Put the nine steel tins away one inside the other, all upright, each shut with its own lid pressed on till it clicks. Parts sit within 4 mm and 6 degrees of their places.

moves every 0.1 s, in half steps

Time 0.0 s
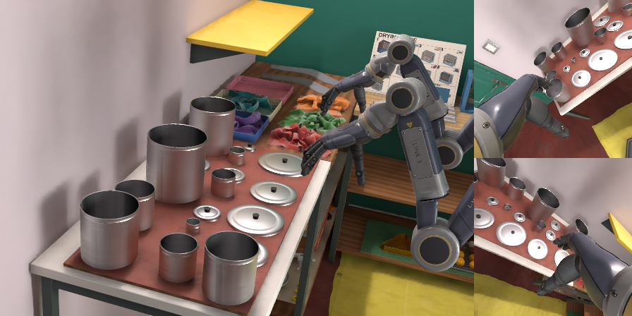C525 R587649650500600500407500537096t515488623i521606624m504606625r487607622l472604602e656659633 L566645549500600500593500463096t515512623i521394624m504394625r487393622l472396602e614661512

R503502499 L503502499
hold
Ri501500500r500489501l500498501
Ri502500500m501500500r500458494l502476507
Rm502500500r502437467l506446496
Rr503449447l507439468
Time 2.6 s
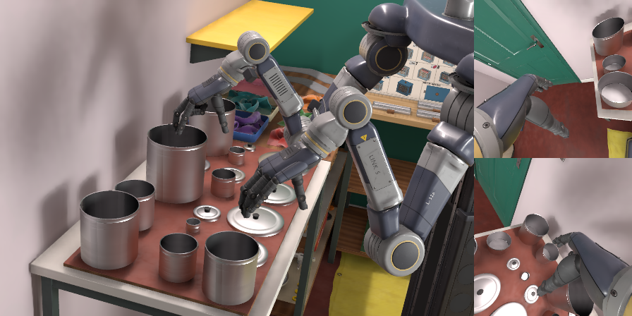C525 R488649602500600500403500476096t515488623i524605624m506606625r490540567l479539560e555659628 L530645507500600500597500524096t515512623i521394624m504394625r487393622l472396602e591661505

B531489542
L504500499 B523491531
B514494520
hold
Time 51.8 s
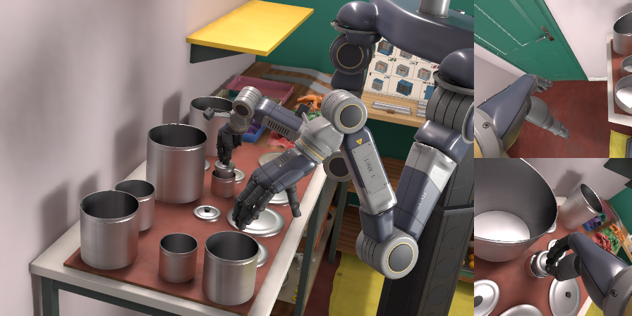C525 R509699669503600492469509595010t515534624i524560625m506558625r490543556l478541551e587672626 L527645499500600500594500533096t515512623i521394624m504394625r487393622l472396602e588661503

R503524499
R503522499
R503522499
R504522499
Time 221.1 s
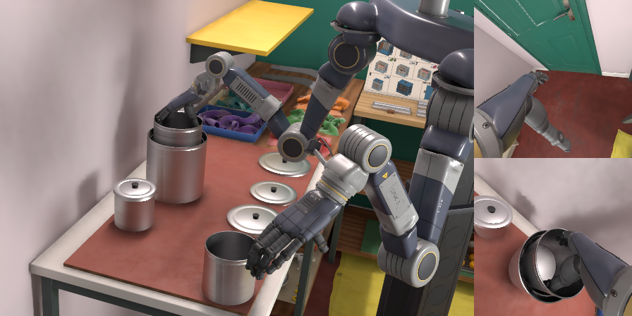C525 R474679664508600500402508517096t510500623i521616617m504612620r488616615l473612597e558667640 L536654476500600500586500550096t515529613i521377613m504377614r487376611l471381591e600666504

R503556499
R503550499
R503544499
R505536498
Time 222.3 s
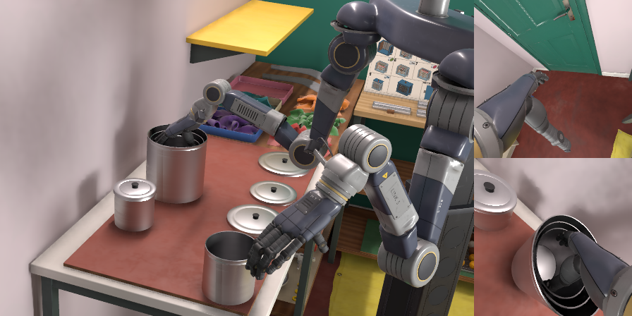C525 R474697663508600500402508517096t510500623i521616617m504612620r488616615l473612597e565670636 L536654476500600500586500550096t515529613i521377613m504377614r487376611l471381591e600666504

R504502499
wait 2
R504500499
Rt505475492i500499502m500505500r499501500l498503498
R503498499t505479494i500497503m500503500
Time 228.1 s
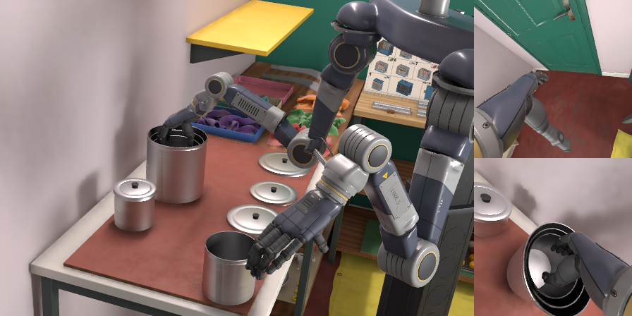C525 R473689664503600501402503517056t515514625i521584625m504587625r488587622l473589609e564670637 L536654476500600500586500550096t515529613i521377613m504377614r487376611l471381591e600666504

R506424494500498500500t499495500i501500500m500496501l500498500e471488521
R507414486l500498500
R516426461499492497500i500501500m500498500
R527446431499482497500t500501500i500498500m500497500r500497500l500497500
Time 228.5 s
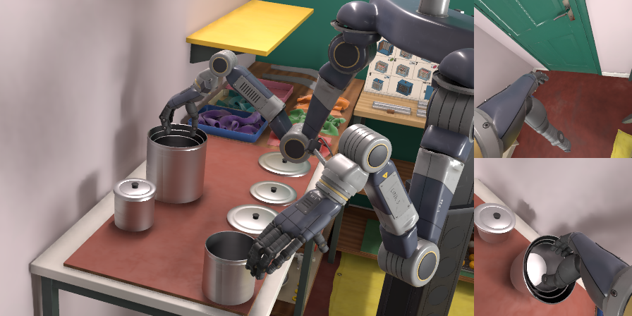C525 R475673658504600501401504512056t515511625i521583625m504583625r488584622l473586609e559667640 L536654476500600500586500550096t515529613i521377613m504377614r487376611l471381591e600666504

R533464414499478496500t500504500m500499500
R535476408498478495500t500502500m500498500
R535486408498478495500t500505500i500497500m500498500
R538494407499478497500t500499500i500499500m500499500
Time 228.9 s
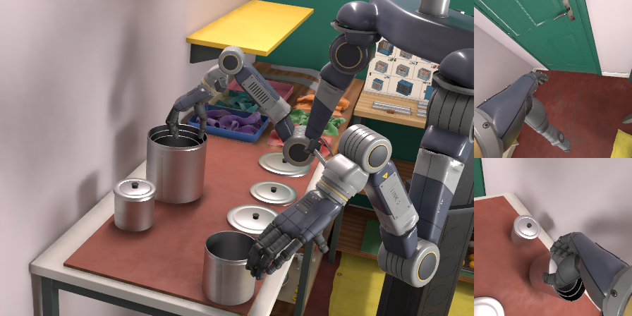C525 R482668639507600501400507496049t515515625i521580625m504580625r488581622l473583609e560668637 L536654476500600500586500551096t515529613i521377613m504377614r487376611l471381591e600666504

R538500407499478497500
R538504407499480497500
R539506408499480497500
R540508406498480499500
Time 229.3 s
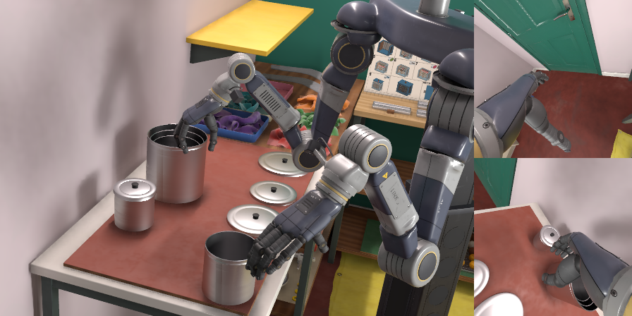C525 R490669619508600502402508480051t515513625i521580625m504580625r488581622l473583609e564670633 L536654476500600500586500550096t515529613i521377613m504377614r487376611l471381591e600666504

R540510406500480500500
R540510406500480500500
R538512405501480498500
R538514405501482498500
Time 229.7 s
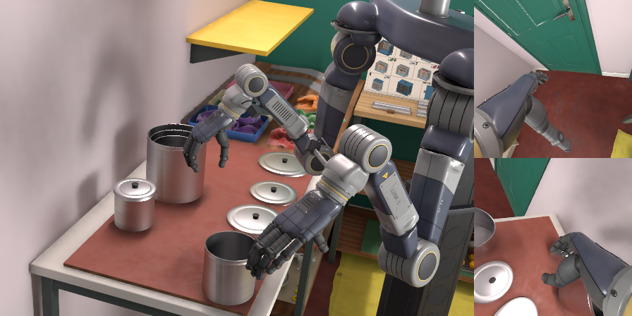C525 R498671598508600504406509466051t515513625i521580625m504580625r488581622l473583609e568671630 L536654476500600500586500550096t515529613i521377613m504377614r487376611l471381591e600666504

R539516408500482500500
R541516410498482499500
R541518409498482499500
R541520409500482500500
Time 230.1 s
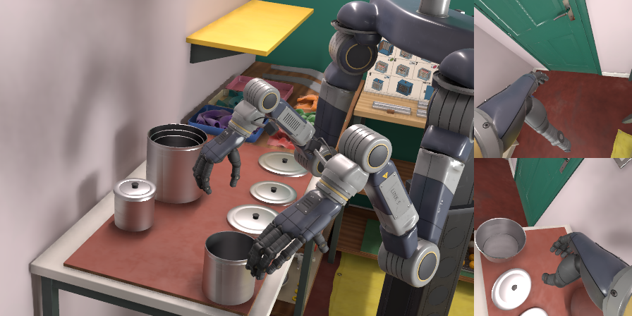C525 R506675578508600505412509453051t515513625i521580625m504580625r488581622l473583609e569671629 L536654476500600500586500550096t515529613i521377613m504377614r487376611l471381591e600666504

R539522410500480500500
R538524412501482498500
R537532414501482498500e477496492
R537540420500484500500
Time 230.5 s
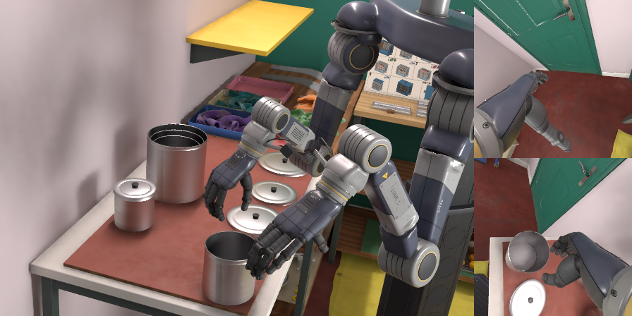C525 R514681559508599507420510442051t515513625i521580625m504580625r488581622l473583609e566670626 L536654476500600500586500550096t515529613i521377613m504377614r487376611l471381591e600666504

R530542434498486499500
R525538449498490499500
R517530464500494500500
R513520475500494500500
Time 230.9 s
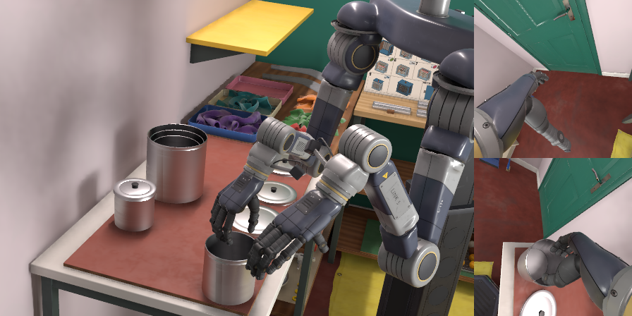C525 R518688549508599508424511436052t515513625i521580625m504580625r488581622l473583609e565670625 L536654476500600500586500550096t515529613i521377613m504377614r487376611l471381591e600666504

R507512486
hold
hold
hold
R503508499
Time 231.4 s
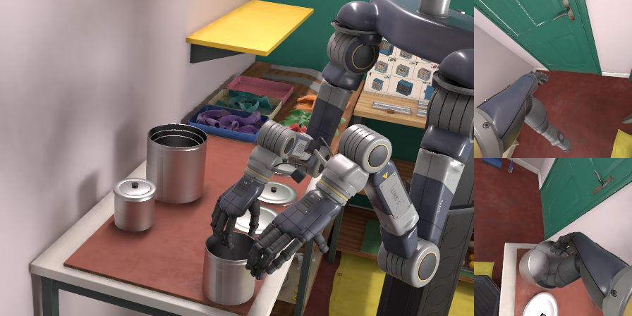C525 R519689548508599507425511435052t515513625i521580625m504580625r488581622l473583609e564670625 L536654476500600500586500550096t515529613i521377613m504377614r487376611l471381591e600666504

R503514499
R503522499
R501530498
R501536498
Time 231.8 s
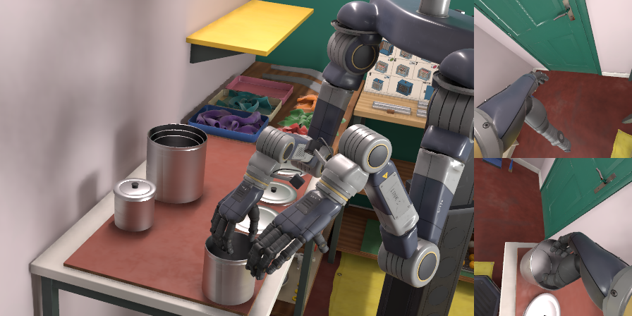C525 R519693548508599507425511435052t515513625i521580625m504580625r488581622l473583609e567670626 L536654476500600500586500550096t515529613i521377613m504377614r487376611l471381591e600666504

R502538501
R503536499
R503532499t500496500i500505500m500504500r500504500l500504500
R503524499t500495500m500505500r500505500l500502500
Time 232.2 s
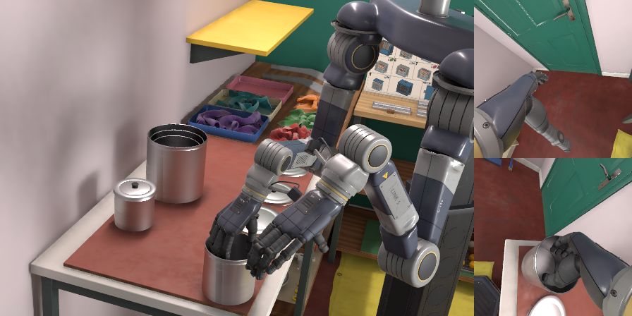C525 R518701548508599507425511435053t515513625i521581625m504581626r488582622l473584609e570671627 L536654476500600500586500550096t515529613i521377613m504377614r487376611l471381591e600666504

R503518499t500496500m500504500r500504500l500503500
R503510499t500489500i500510500m500510500r500510500l500508498
R504506499t501486499i500510500m500513499r500510500l500509498
Rt501485499m500515499
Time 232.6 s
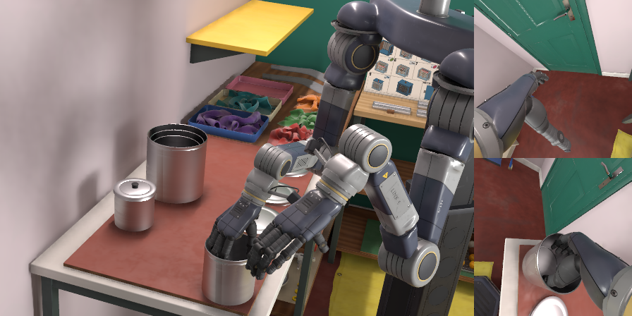C525 R518703548508599507424510435064t514509625i521592626m504586626r488592622l473593608e571671627 L536654476500600500586500550096t515529613i521377613m504377614r487376611l471381591e600666504

Rt502483498m500515498l499503499
Rt502481497m499516498
Rt503480497m499516497
Rt503478496m499517497
Rt503475495m499518496
Rt503473494m499519495
Rt504467493i500503500m499524494r500503500l500502499
R504502499t504459489i500508500m498529493r500508500l500506497
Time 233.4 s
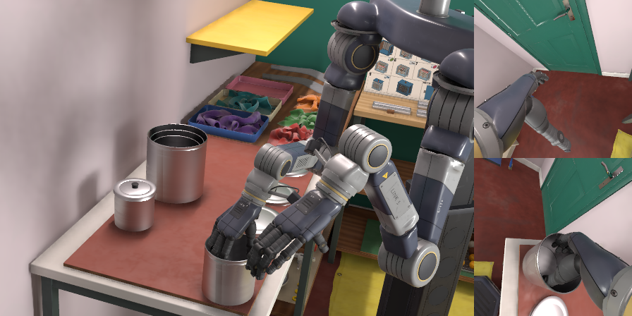C525 R519703548508599507424511435069t513508627i521596626m505589627r488597622l472596606e571671627 L536654476500600500586500550096t515529613i521377613m504377614r487376611l471381591e600666504

R504502501t505462490i500503500r500503500l500502499
R504502501t506454483i500506499m498535490r500508500l500507496
Rt508447478i500510496m498539485r500511497l500511493
R504500499t508445477m498537485l499511493
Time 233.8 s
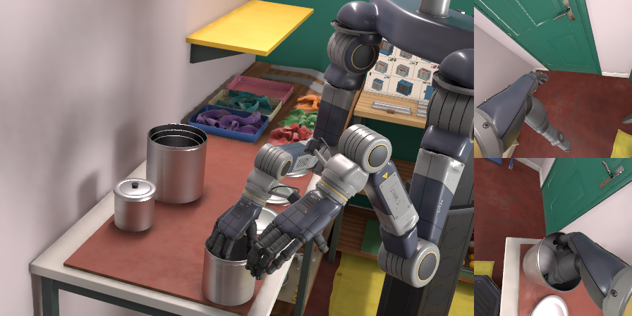C525 R519703549508599507425511435077t512511627i521607624m505600627r488607621l473602603e571671627 L536654476500600500586500550096t515529613i521377613m504377614r487376611l471381591e600666504

R506500500t509445477m497535484l498511493
R506498500t511445477m497529485r499506498l497508495
R504498501t513446477m497527485r499506497l497508495
R502496501t515447478r499507497l496508494
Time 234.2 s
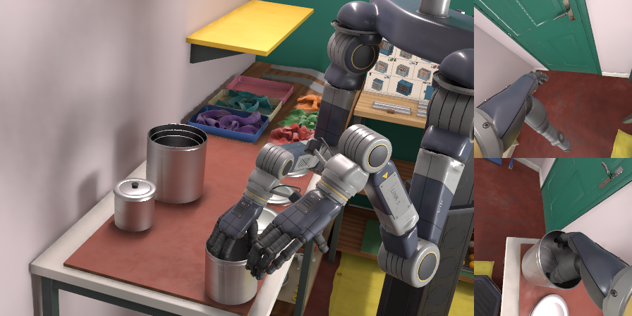C525 R520703549508599507425511435083t513510627i521611622m504606624r488608620l475603603e572671628 L536654476500600500586500550096t515529613i521377613m504377614r487376611l471381591e600666504

R501494498r498508497l496509494
R501492498t514447478r498508497l495510493
R503492499t515447478r498508497
R503492499m498527487r498509497l495510492
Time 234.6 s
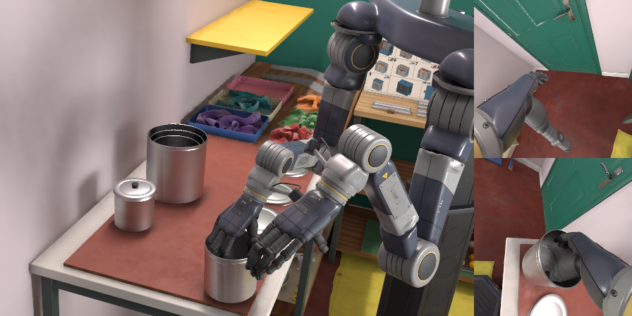C525 R519701549508599507424511435082t514512628i521611622m503608623r488610620l474604602e572671627 L536654476500600500586500550096t515529613i521377613m504377614r487376611l471381591e600666504

R503490499t516447478m498527487r498509496l494511492
R503490499t516448479l494511491
R504492499m499527487r498509496l493512491
R504494499t516448479m499527487l493512490
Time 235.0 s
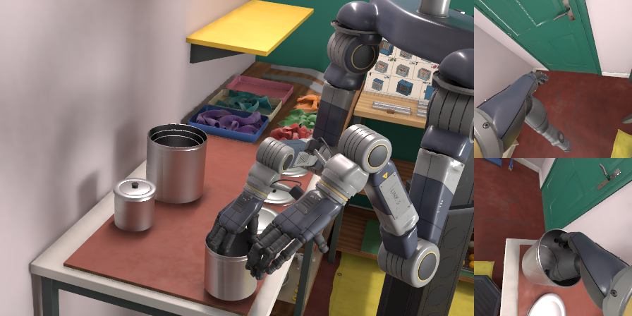C525 R519699549508599507424511435081t517513628i521611622m503609623r488610619l475604602e571671627 L536654476500600500586500550096t515529613i521377613m504377614r487376611l471381591e600666504

R503496499t516447478m499527487l492513489
Rm499527487r498509496l492513489
Rl492512489
Rt516447478m500527487
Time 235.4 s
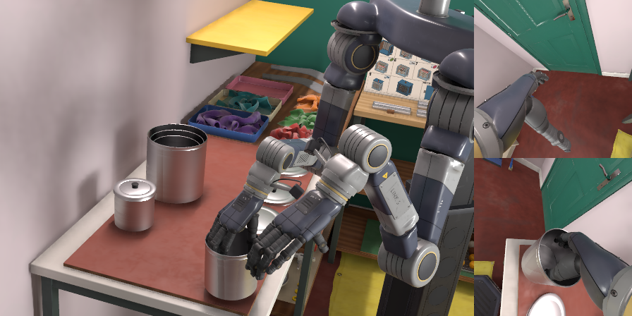C525 R519699549508599507425511435081t518514628i521611622m503610622r488611619l475604601e571671627 L536654476500600500586500550096t515529613i521377613m504377614r487376611l471381591e600666504

Rt515445477l491512490
Rt515446477l491514490
Rt514446477m500527487l491513492
Rt514447479m500527488r497508496l490515489
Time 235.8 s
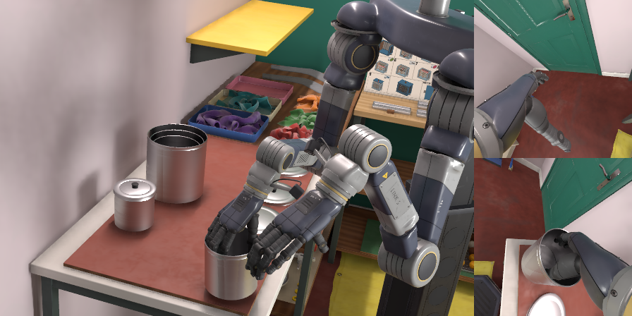C525 R519699549508599507425511435082t518514628i521611622m503611622r488612619l474605599e571671627 L536654476500600500586500550096t515529613i521377613m504377614r487376611l471381591e600666504

Rt512446478l490513492
Rt514447479l489515490
Rt514445478m501526488l490512492
Rt513447479l489512492
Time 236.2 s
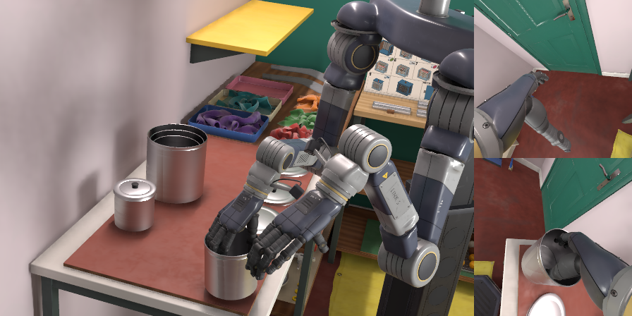C525 R519699549508599507425511435082t517514628i521611622m503612623r487613619l474606600e571671627 L536654476500600500586500550096t515529613i521377613m504377614r487376611l471381591e600666504

Rt514446478m501525488r498507497l489512491
Rt512448479
Rt511446478l488513490
Rt512448480m501524488
Rt512446478m502524488r499506497
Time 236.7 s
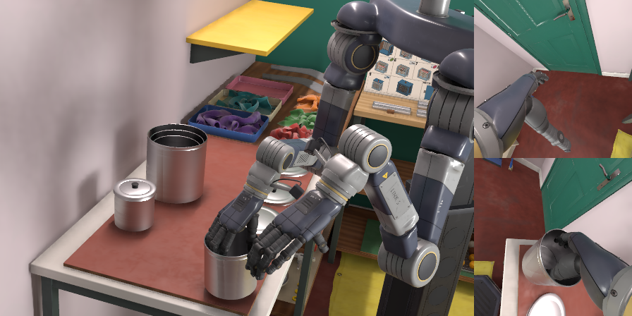C525 R519699549508599507425511435083t515513628i521611622m503612623r487613619l474607600e571671627 L536654476500600500586500550096t515529613i521377613m504377614r487376611l471381591e600666504

Rt514448479l488513490
Rt514446478m502523488
Rt515448479m503523488
Rt515446478l488513489
Rt515448479m503523488l487514488
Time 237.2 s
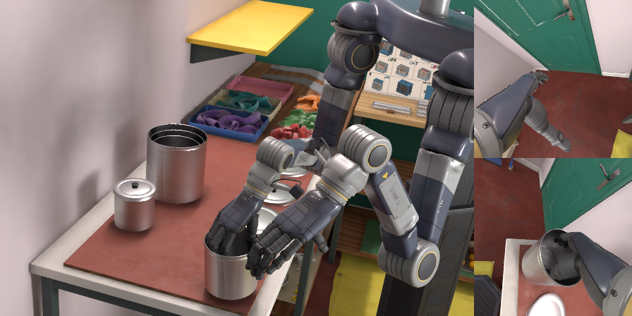C525 R519699549508599507425511435082t516513628i521611622m503612623r487613619l474606601e571671627 L536654476500600500586500550096t515529613i521377613m504377614r487376611l471381591e600666504

Rt514446478r499505497
Rt515448479l487513488
Rt514446478r499505498l487516486
Rt515448479m503523489l487516485
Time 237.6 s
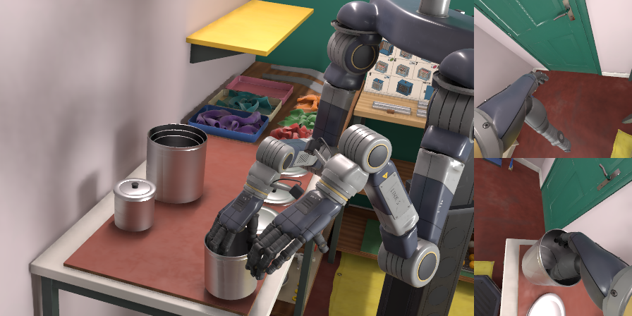C525 R519699549508599507425511435082t516513628i521611622m504612623r487612618l474606601e571671627 L536654476500600500586500550096t515529613i521377613m504377614r487376611l471381591e600666504

Rt514446478r500506498l486516485
Rt515448479
Rt514446478
Rt515448479m502522490
Rt514446478r499504498
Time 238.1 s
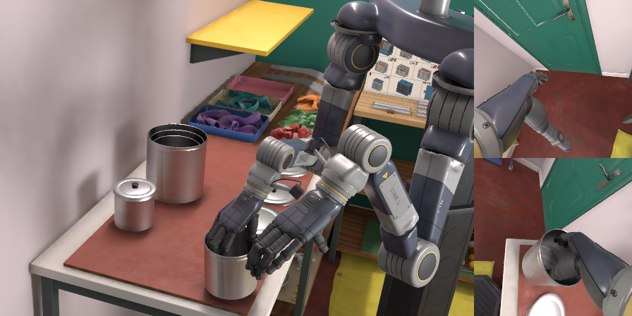C525 R519699549508599507425511435082t515513628i521611622m504612623r488613618l474607601e571671627 L536654476500600500586500550096t515529613i521377613m504377614r487376611l471381591e600666504

Rt515448479l486516485
Rt514446478r499504499
Rt516448479l486517484
Rt515446478r499503499
Rt516448479
Rt514446478l485517485
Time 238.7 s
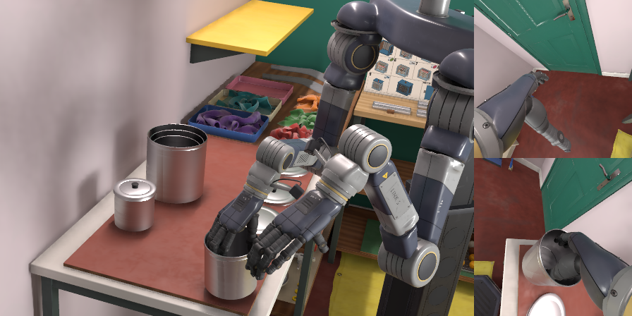C525 R519699549508599507425511435083t515513628i521611622m504612623r487613619l474606601e571671627 L536654476500600500586500550096t515529613i521377613m504377614r487376611l471381591e600666504

Rt516448479m501521491
Rt514446478l486517484
Rt515448479l486518484
Rt513447478r500503498
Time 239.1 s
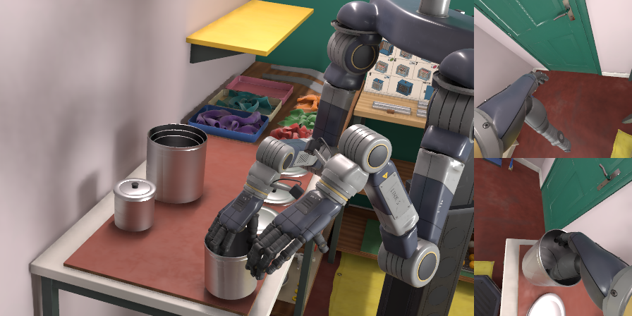C525 R519699549508599507425511435083t515513628i521611622m504611623r487612619l474606600e571671627 L536654476500600500586500550096t515529613i521377613m504377614r487376611l471381591e600666504

Rt513449480l486518483
Rt514447478
Rt516449480l487518483
Rt516447478l487519482
Rt517448479r500502499l487519481
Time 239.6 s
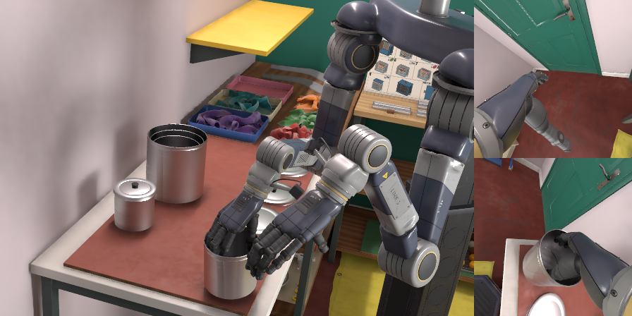C525 R519699549508599507425511435083t514513628i521611622m504612623r488613618l474607600e571671627 L536654476500600500586500550096t515529613i521377613m504377614r487376611l471381591e600666504

Rt517447478m501520491
Rt518448479r499502500l487520481
Rt516447478
Rt516449479m500520491l487520480
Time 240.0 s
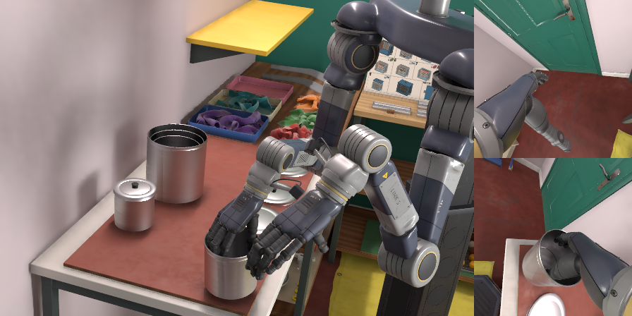C525 R519699549508599507425511435083t515513628i521611622m505612623r488612619l474606600e571671627 L536654476500600500586500550096t515529613i521377613m504377614r487376611l471381591e600666504

Rt515447478l487519482
Rt517449479
Rt517447478r500501499
Rt518449479
Rt518447478m501519491l487517485
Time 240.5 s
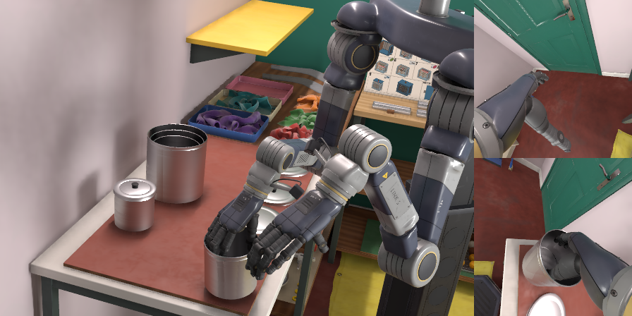C525 R519699549508599507425511435083t514513628i521611622m504612623r487612619l473606599e571671627 L536654476500600500586500550096t515529613i521377613m504377614r487376611l471381591e600666504

Rt519449479l487518485
Rt519447477r500501500l487516487
Rt519449479l487517486
Rt516447478m500520491l487515488
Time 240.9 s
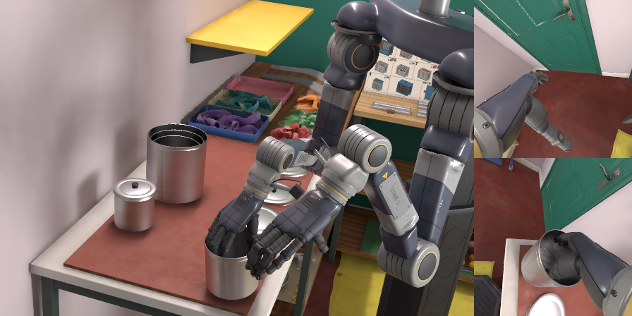C525 R519699549508599507425511435083t517512628i521611622m505610623r488611619l474605600e571671627 L536654476500600500586500550096t515529613i521377613m504377614r487376611l471381591e600666504

Rt514449478
Rt513449479m499521491r499503499l487515488
Rt511448479l487515489
Rt511450480m499522491l487514489
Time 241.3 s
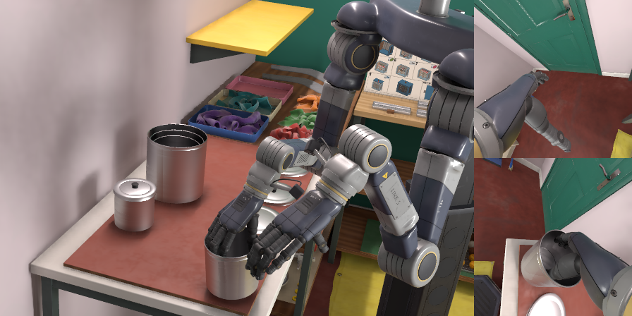C525 R519699549508599507425511435083t516511628i521611622m504610623r487611620l473605601e571671627 L536654476500600500586500550096t515529613i521377613m504377614r487376611l471381591e600666504

Rt512448478r500503498
Rt512450479l488514490
Rt511449479m500524490r500504498
Rt513450479l490514490
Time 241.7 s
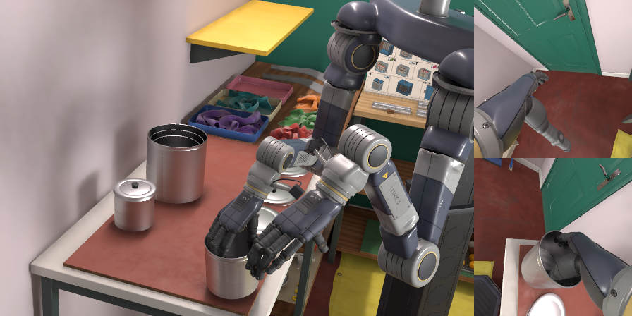C525 R519699549508599507425511435085t514509628i521610622m504609624r488610619l473604602e571671627 L536654476500600500586500550096t515529613i521377613m504377614r487376611l471381591e600666504

Rt512450479r499505498l490513490
Rt512451479m500525489
Rt511450479m500526489l491513490
Rt513451479r498506498
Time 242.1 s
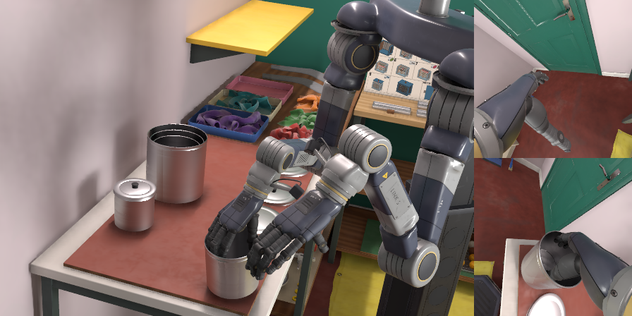C525 R519699549508599507425511435085t514509627i521610622m504609624r488610619l473604601e571671627 L536654476500600500586500550096t515529613i521377613m504377614r487376611l471381591e600666504

Rt512451479m500526488l492513491
Rt512450479m500527488
Rt511451480r498507497
Rt513450478l493511493
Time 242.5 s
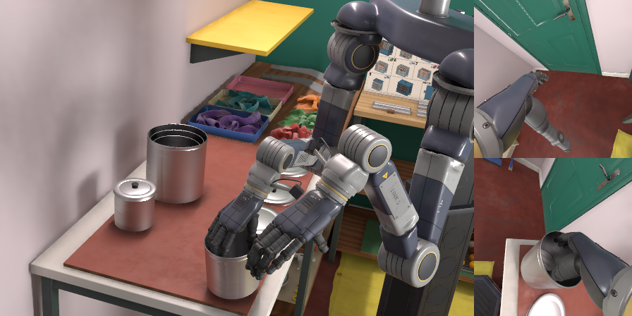C525 R519699549508599507425511435085t514509627i521610622m504609624r488611619l472605600e571671627 L536654476500600500586500550096t515529613i521377613m504377614r487376611l471381591e600666504

Rt514451479m500527487r498507497l493510493
Rt515450479m500528487l493510494
Rt513451479r497508497l492509494
Rt513451479m499528486
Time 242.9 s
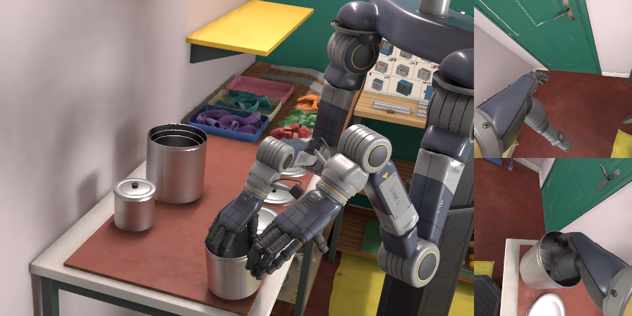C525 R519699549508599507425511435085t516509628i521610622m505609624r488610620l474604601e571671627 L536654476500600500586500550096t515529613i521377613m504377614r487376611l471381591e600666504

Rt512450478m499529486r497509497l493509494
Rt512452479r496510496l493509495
Rt512451479m499530486
Rl494508496
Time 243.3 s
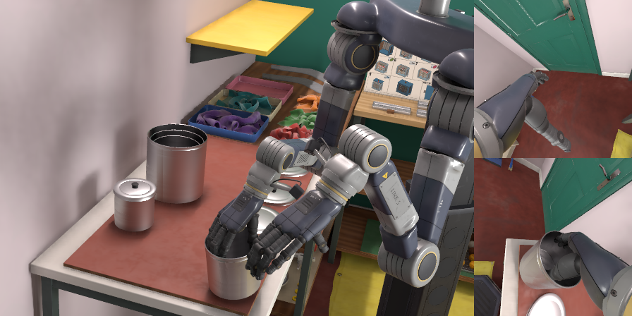C525 R519699549508599507425511435085t517509628i521610622m504608624r488609620l474604601e571671627 L536654476500600500586500550096t515529613i521377613m504377614r487376611l471381591e600666504

Rm499530485r496511495
Rt511451478r496512495
Rt511452479m499531485l493508494
Rr496513495l494509493
Rt510452479m498531485r496513494l493509494
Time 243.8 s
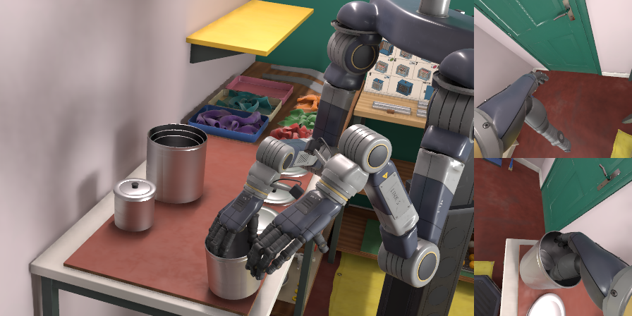C525 R519699549508599507425511435085t517508627i521610622m504608624r488609620l473604601e571671627 L536654476500600500586500550096t515529613i521377613m504377614r487376611l471381591e600666504

Rt511451478r496514494l494509495
Rt510452479
Rt511451478r496514494l494507496
Rt509452480m498531485r496515493l494507496
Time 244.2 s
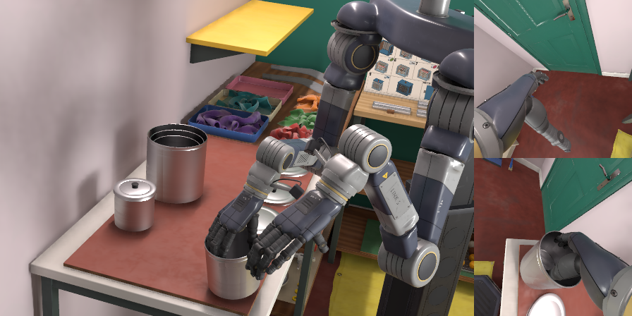C525 R519699549508599507425511435085t516509627i521610622m504609624r487610620l473605601e571671627 L536654476500600500586500550096t515529613i521377613m504377614r487376611l471381591e600666504

Rt510451479
Rt509452480
Rt511451479r497516493
Rt511452480i500501499l495506496
